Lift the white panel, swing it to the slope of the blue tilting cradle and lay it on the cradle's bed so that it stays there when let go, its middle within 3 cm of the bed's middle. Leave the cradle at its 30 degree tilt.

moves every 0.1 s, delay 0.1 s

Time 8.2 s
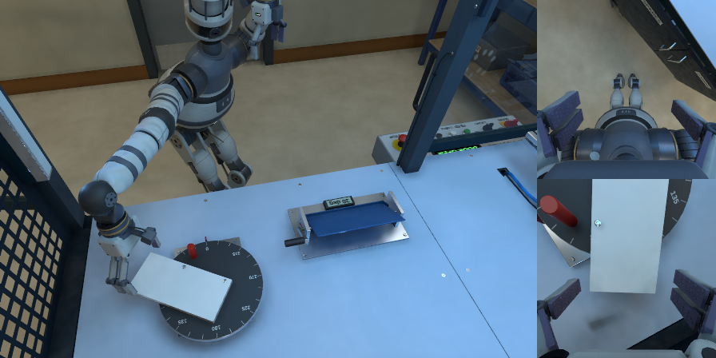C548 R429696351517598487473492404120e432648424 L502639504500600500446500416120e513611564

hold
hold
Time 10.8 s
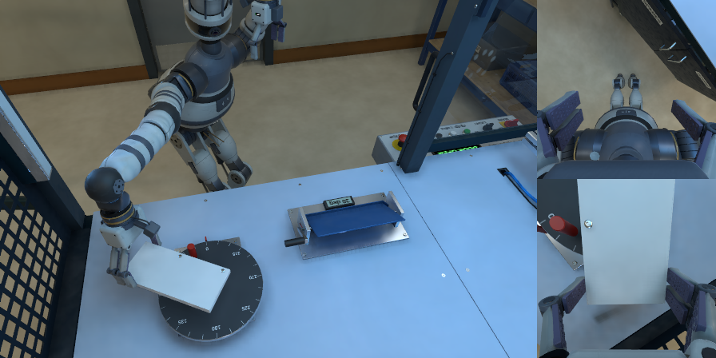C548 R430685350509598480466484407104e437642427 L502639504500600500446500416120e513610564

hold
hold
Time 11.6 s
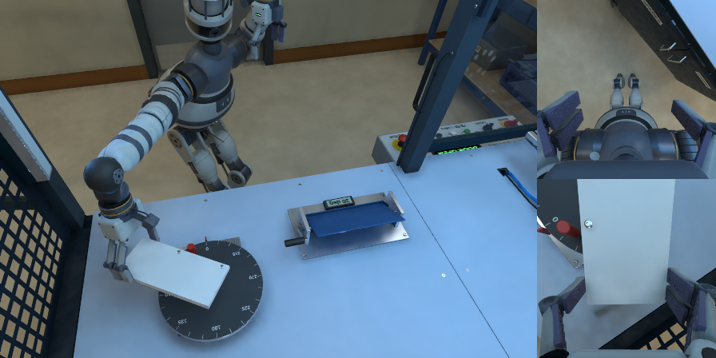C548 R430682350508597479466482407104e435639428 L502639504500600500446500416120e513610564

R500499500e489491503
R505499502499499499500e494487506
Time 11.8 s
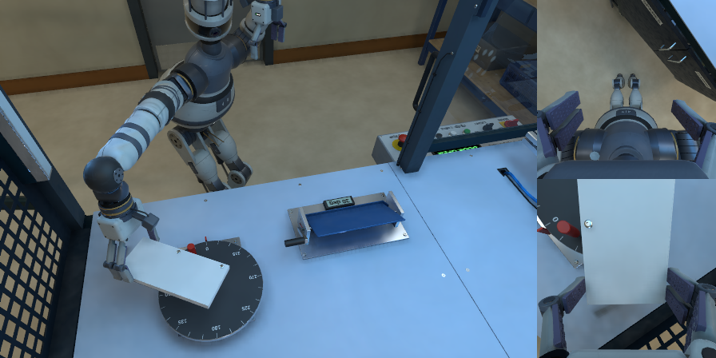C548 R430682350508597479466482408104e433637429 L502639504500600500446500416120e513610564

R519497507498497499500e510482513
R534496513496495500500e526477520
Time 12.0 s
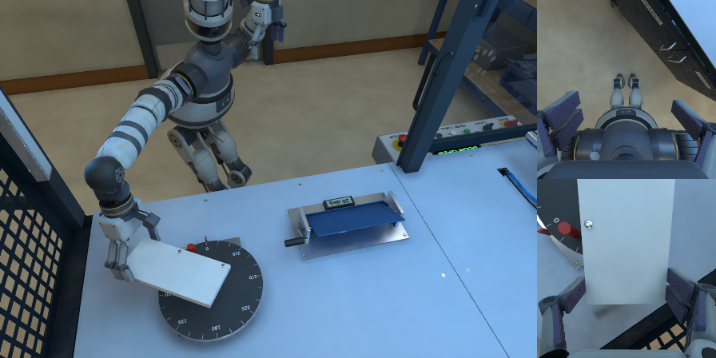C548 R433682351510597477468482407104e434634431 L502639504500600500446500416120e513610564

R545496518495494501500
R550495520495493500500
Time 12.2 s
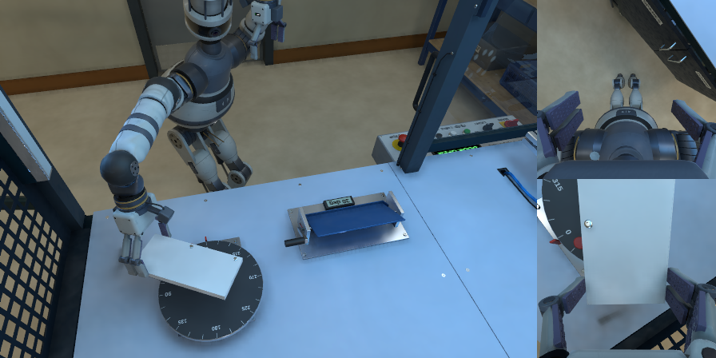C548 R442681354509596474472478407104e441629437 L502639504500600500446500416120e513610564

R551494521495492500500
R552495521495492500500
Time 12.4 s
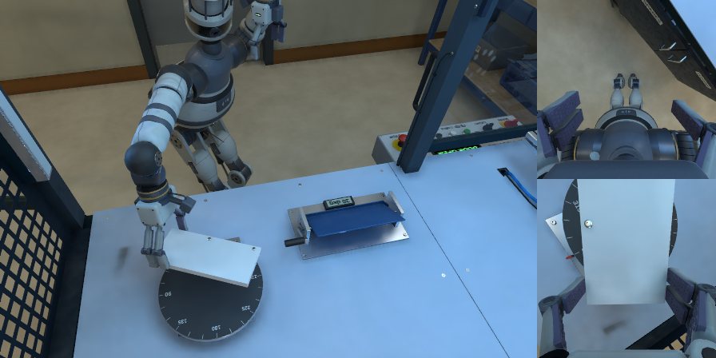C548 R453680359511595471477474406104e448625443 L502639504500600500446500416120e513610564

R552496521495492500500
R553496521496492500500
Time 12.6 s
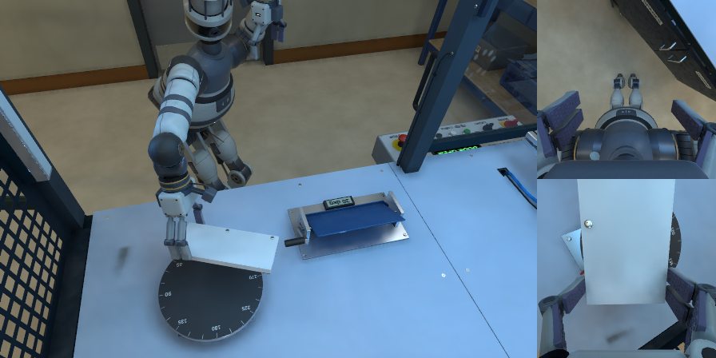C548 R464680363512594468483470406104e454623449 L502639504500600500446500416120e513610564

R553496522495492500500
R553497521495492500500
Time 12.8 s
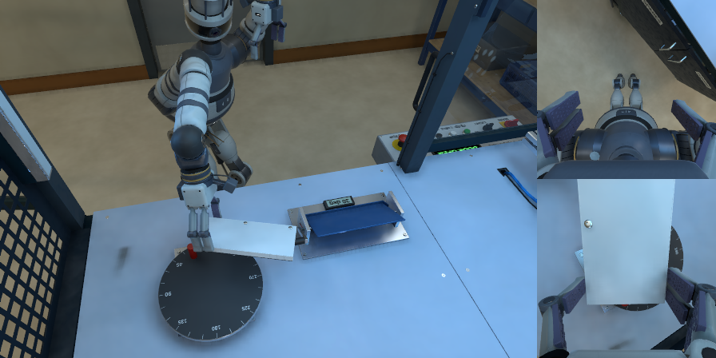C548 R475679367513593465488466407104e459623454 L502639504500600500446500416120e513610564

R552498521495492499500
R552499521495492499500
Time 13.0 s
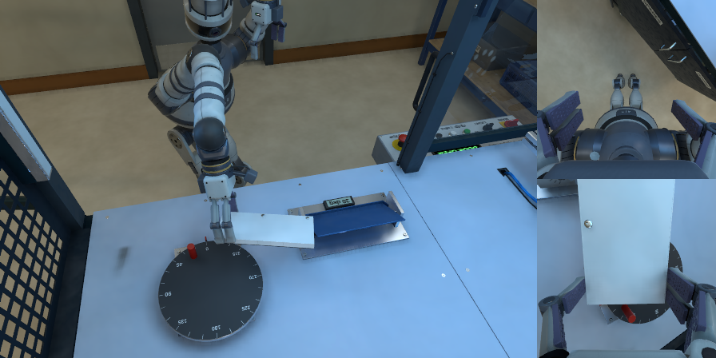C548 R486679371515591462494463407104e464623459 L502639504500600500446500416120e513610564

R552500521495492500500
R552500520495492500500
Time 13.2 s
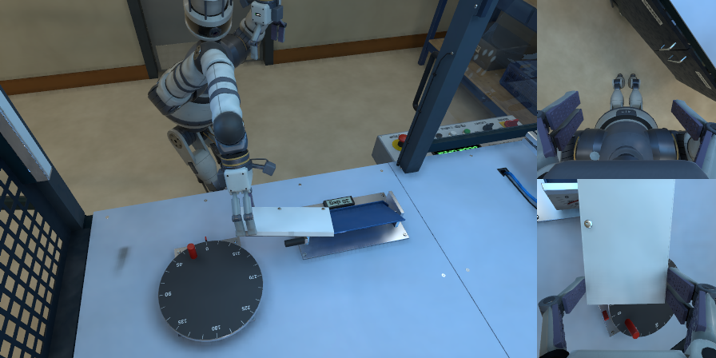C548 R497679376517590460499459409104e468624464 L502639504500600500446500416120e513610564

R552500520495492500500
R553500521495492499500
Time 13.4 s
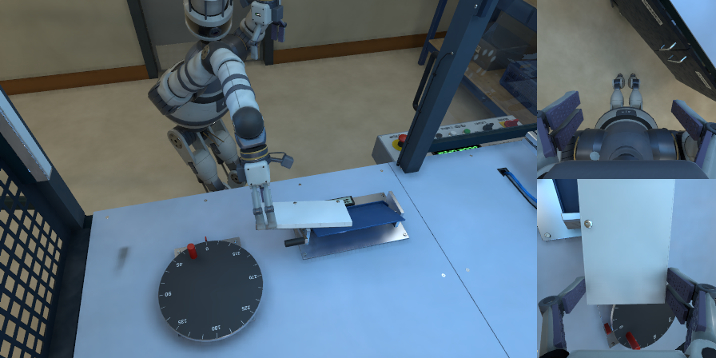C548 R508679380518589457504456410104e472626467 L502639504500600500446500416120e513610564

R552501521495492499500
R552502521495492499500
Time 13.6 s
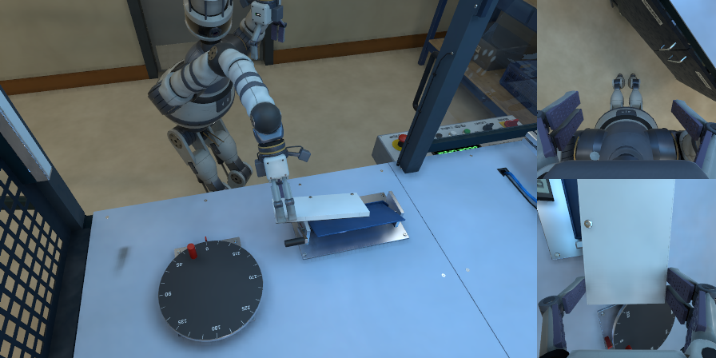C548 R519679384521587455509453412104e476629470 L502639504500600500446500416120e513610564

R552502519495492500500
R546505514495493500500
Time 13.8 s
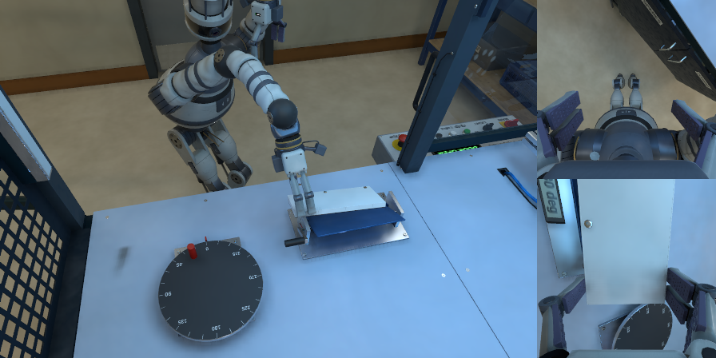C548 R529680388522586453514450415104e479633472 L502639504500600500446500416120e513610564

R533514504496495499500
R519521495
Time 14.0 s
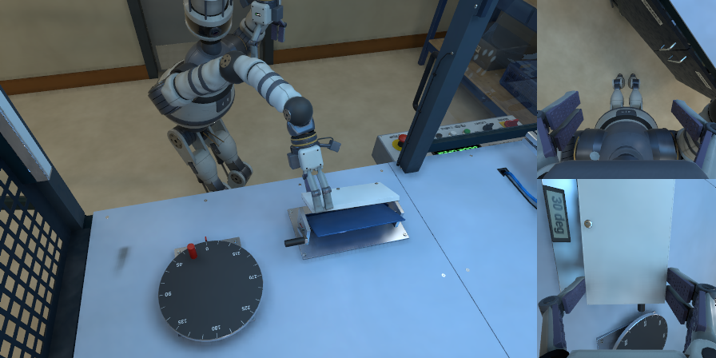C548 R537682390524584452517447417104e482637471 L502639504500600500446500416120e513610564

R509523488
R503519488
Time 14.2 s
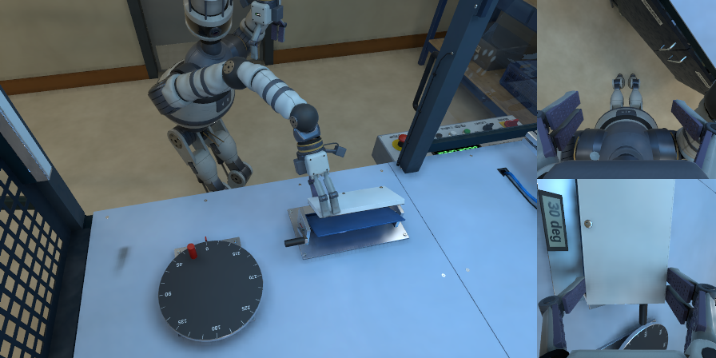C548 R540687388525584451518447417104e483640468 L502639504500600500446500416120e513610564

R500511492
hold
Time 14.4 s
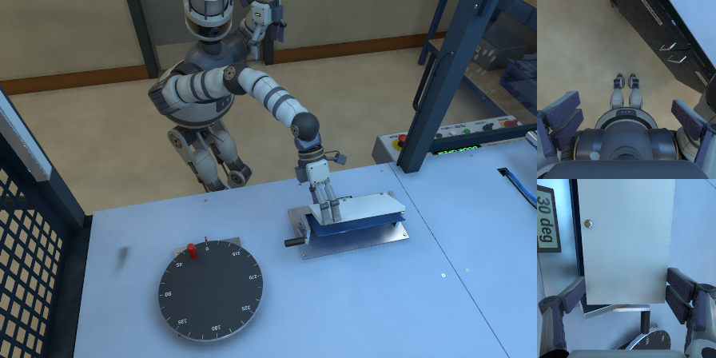C548 R540690386525584451518447417104e483642467 L502639504500600500446500416120e513610564

hold
hold
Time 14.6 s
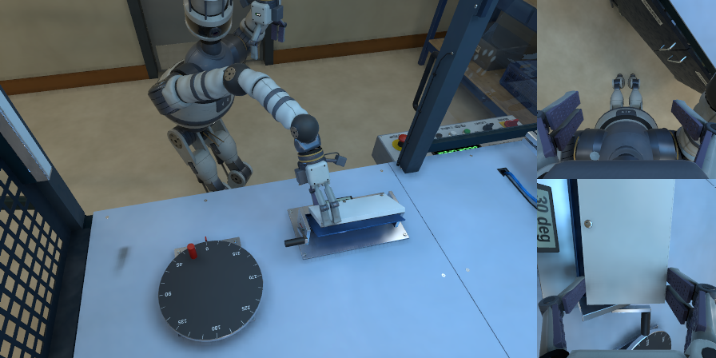C548 R540690386525584451517447417104e483642467 L502639504500600500446500416120e513610564

hold
R501505497
R502510494
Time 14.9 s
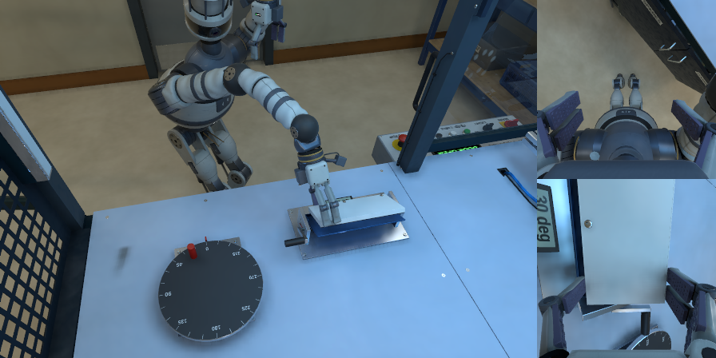C548 R540690386525584451517447417104e483642466 L502639504500600500446500416120e513610564

R501511493
R501508494501499499500
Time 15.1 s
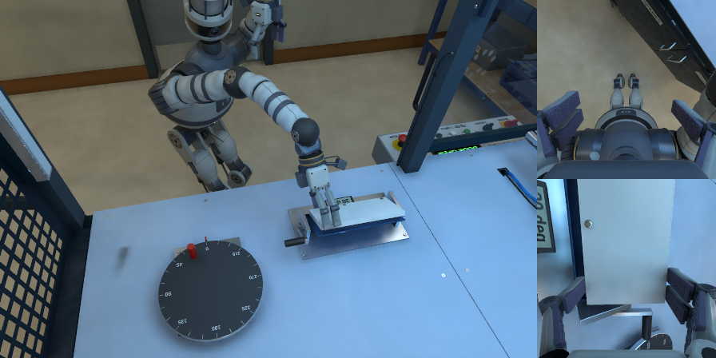C548 R540693384525584451518447417104e483644465 L502639504500600500446500416120e513610564

R501506496
R501506497
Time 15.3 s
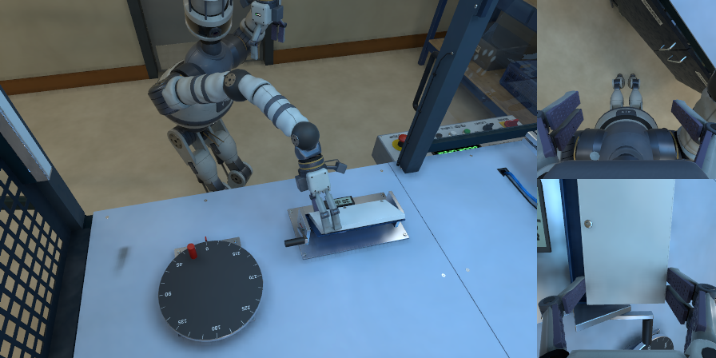C548 R540694383525584452518447417104e483645463 L502639504500600500446500416120e513610564

R501504498
hold
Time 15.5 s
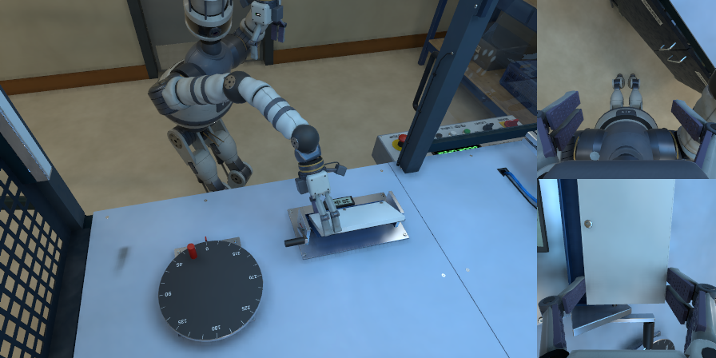C548 R540696383526584452518447417104e483646463 L502639504500600500446500416120e513610564

hold
R500500500500500500515
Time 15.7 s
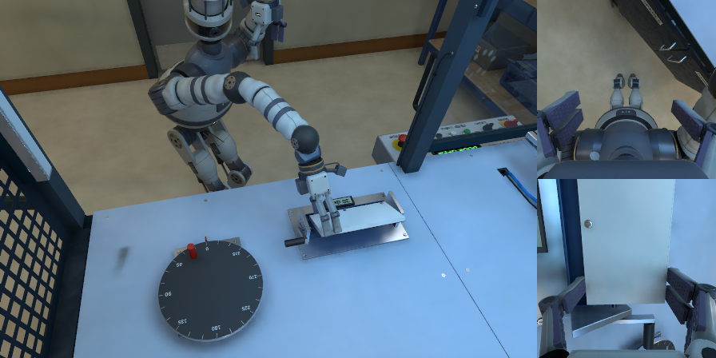C548 R540696383526584452518447417104e483646463 L502639504500600500446500416120e513610564

hold
hold
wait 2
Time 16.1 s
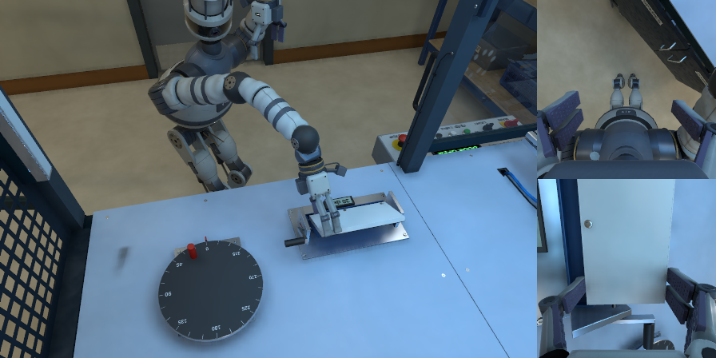C548 R540696383526584452518447417113e483646463 L502639504500600500446500416120e513610564

hold
hold
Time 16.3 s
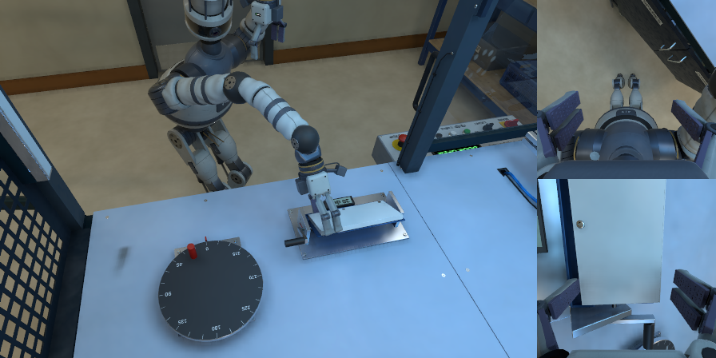C548 R540696383526584452518447417119e483646463 L502639504500600500446500416120e513610564

R500498501
R499497502
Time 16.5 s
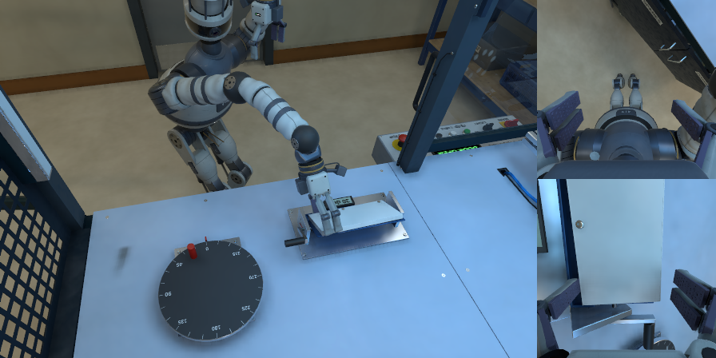C548 R540696383526584452518447417119e483645463 L502639504500600500446500416120e513610564

R499499505
R499503507
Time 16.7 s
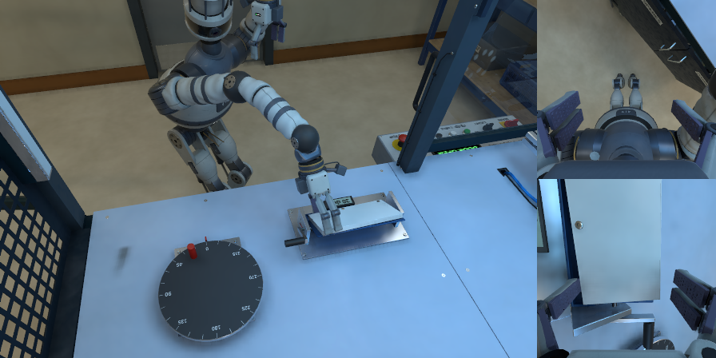C548 R540695383526584452518447417119e483644464 L502639504500600500446500416120e513610564

R498505508
R498503509
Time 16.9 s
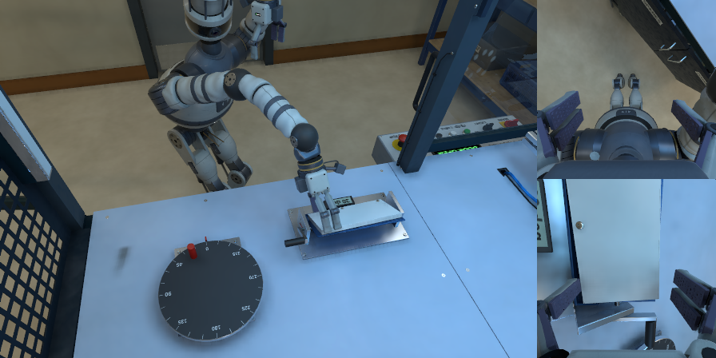C548 R540696385526584452518447417119e483644466 L502639504500600500446500416120e513610564

R497493510
R497482511
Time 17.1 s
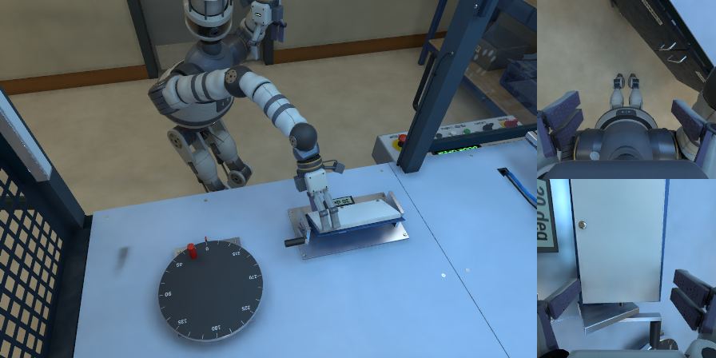C548 R540696387526584452518447417119e484642469 L502639504500600500446500416120e513610564

R497468514
R497461516
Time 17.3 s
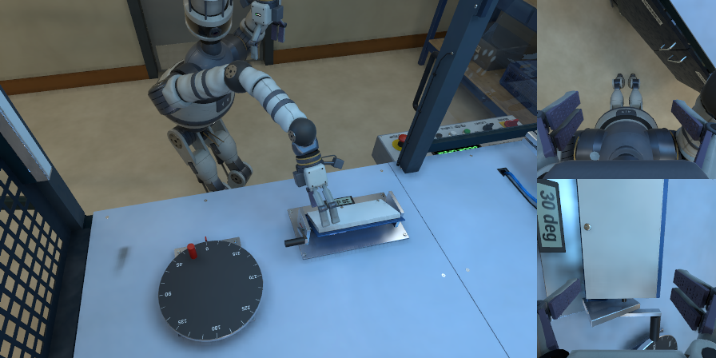C548 R539691389526584452518447417119e483639471 L502639504500600500446500416120e513610564

R497461516
R497469513
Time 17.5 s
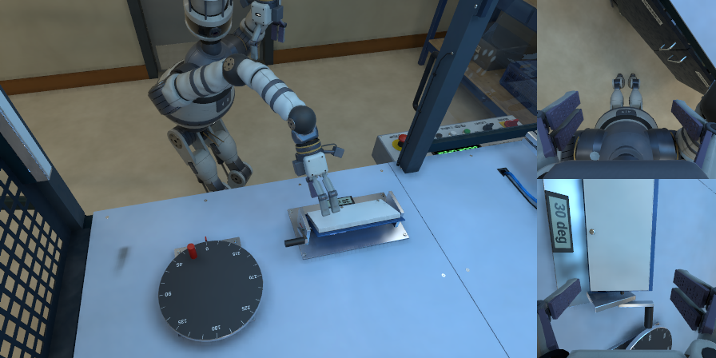C548 R538683393526584452518447417119e481635474 L502639504500600500446500416120e513610564

R498483507
R499494502
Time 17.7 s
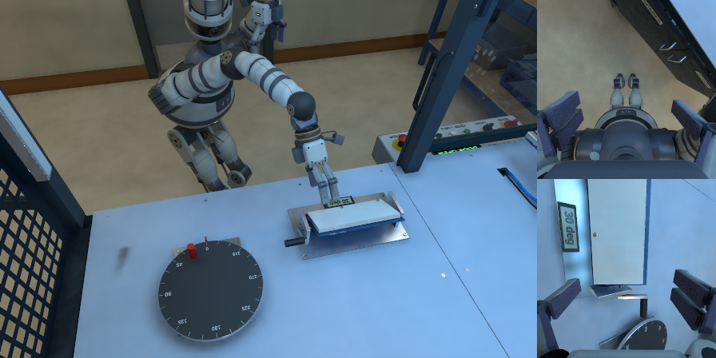C548 R538677395526584452518447417119e481633475 L502639504500600500446500416120e513610564

hold
hold
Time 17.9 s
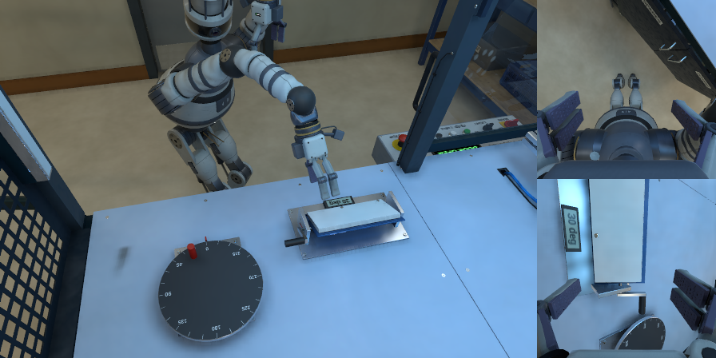C548 R538677395526584452518447417119e480633475 L502639504500600500446500416120e513610564

hold
hold
